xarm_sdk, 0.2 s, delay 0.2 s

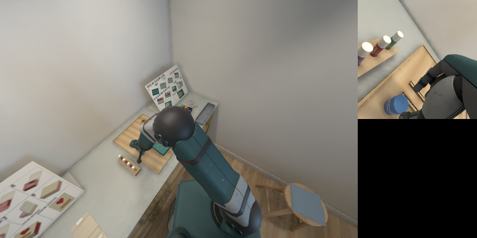R 312 495 73, 13 -4 -99, 30 96 0, 25, tips 15 19 124, 15 75 126, 6 43 74. Base. Head 9 51. Camera 16 186 815, 62 10 -78, 16 -99 0
arm.set_servo_cartesian([311.8, 494.8, 73.3, -179.9, 8.0, 162.8])
arm.set_gripper_position(222)
arm.move_thumb(14.7, 18.9, 124.2)
arm.move_index(15.3, 74.6, 125.7)
arm.move_middle(6.2, 43.5, 74.3)
base.move(0.0, 0.0, 0.0)
head.move(9.1, 51.0)

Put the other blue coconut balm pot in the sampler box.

arm.set_servo_cartesian([309.8, 495.3, 66.7, -179.9, 8.1, 162.9])
arm.set_gripper_position(225)
arm.move_thumb(14.9, 18.5, 125.0)
arm.move_index(15.3, 74.2, 125.6)
arm.move_middle(6.2, 43.5, 74.5)
